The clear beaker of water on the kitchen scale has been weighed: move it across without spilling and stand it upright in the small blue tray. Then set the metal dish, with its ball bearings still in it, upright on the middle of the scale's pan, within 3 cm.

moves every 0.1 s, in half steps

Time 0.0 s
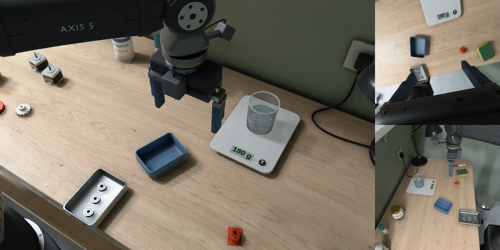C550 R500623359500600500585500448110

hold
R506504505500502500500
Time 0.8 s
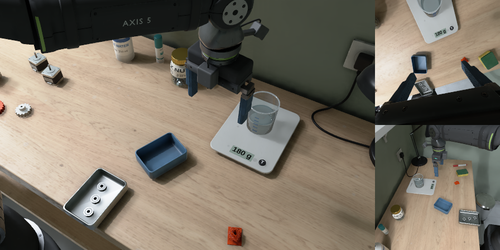C550 R514630372500600500578500437110

R579542572501518498500
R578542569501520498500
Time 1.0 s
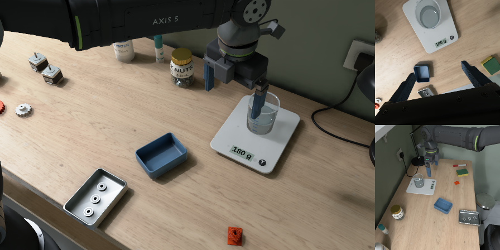C550 R523635380500600499574500432110

R577542571501520498500
R578546569503520499500
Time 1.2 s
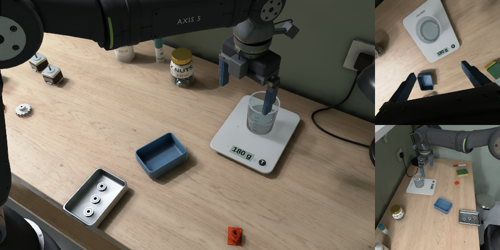C550 R532640389500600499567500426110

R578550569503518499500
R569554560500516500500
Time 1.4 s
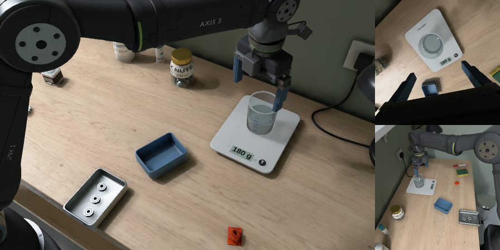C550 R540646396500600500562500422110

R556554550500512500500
R539548535501506498500
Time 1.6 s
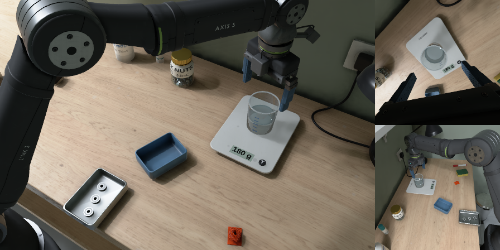C550 R544650399499600499560500420110

R524540520
R509524509501500498500
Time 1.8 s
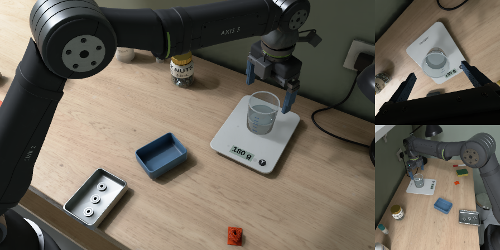C550 R547654402500600500559500419110

R504510502
hold
hold
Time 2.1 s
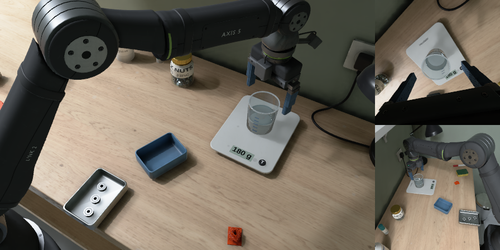C550 R548656402500600500559500419110

R495510502
R489522504500500500496
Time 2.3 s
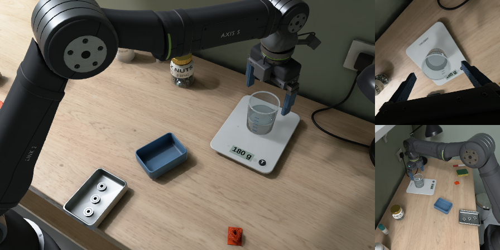C550 R547657403500600500559500419110

R491536505
R497548501500500500491
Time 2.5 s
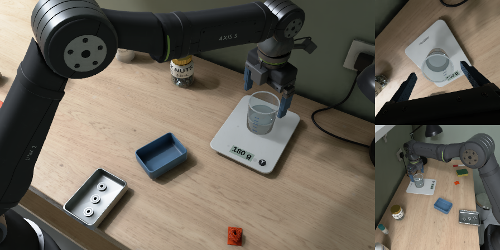C550 R546660403500600500559500419106

R500554500
R500552500500500500495
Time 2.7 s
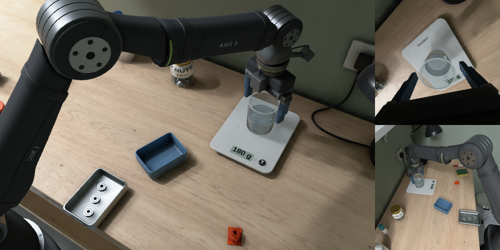C550 R546667403500600500559500419096

R500540500
R500528500
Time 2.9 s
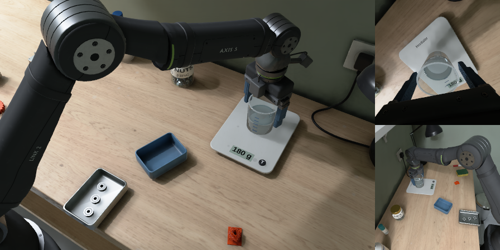C550 R546670403500600500559500419096

R498514499
R500506500
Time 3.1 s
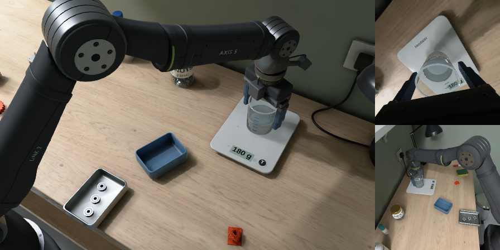C550 R546672403500600500559500419096

hold
R500500500500500500468
hold
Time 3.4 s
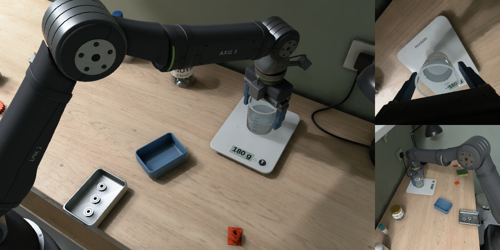C550 R546672403500600500559500419096

hold
hold
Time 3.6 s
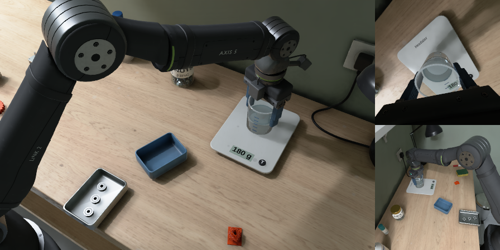C550 R546672403500600500559500419074

hold
hold
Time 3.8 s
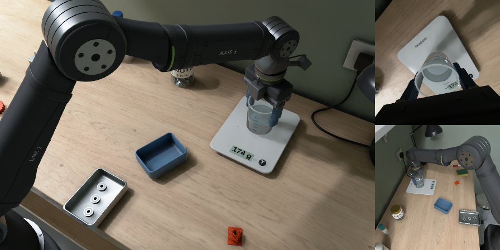C550 R546672403500600500559500419074

hold
hold
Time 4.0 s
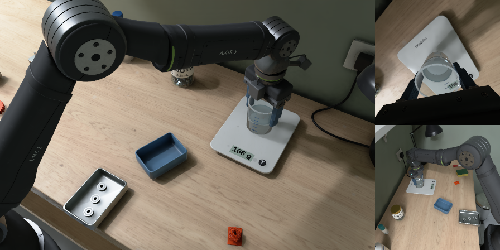C550 R546672403500600500559500419074

R500484500
R500464500
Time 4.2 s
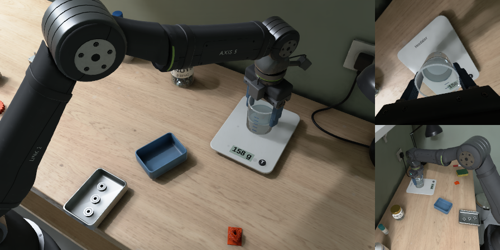C550 R546671403500600500559500419074

R495438497
R487426494
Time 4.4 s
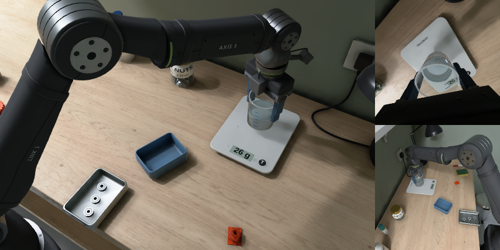C550 R546665403500600500559500419074

R479438493
R476464491
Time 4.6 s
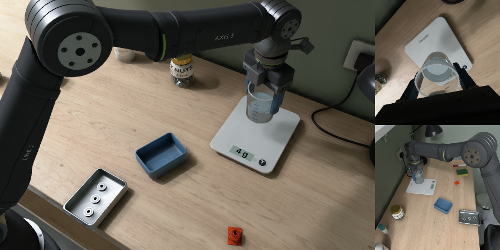C550 R544658402500600500559500419074

R481486493
hold
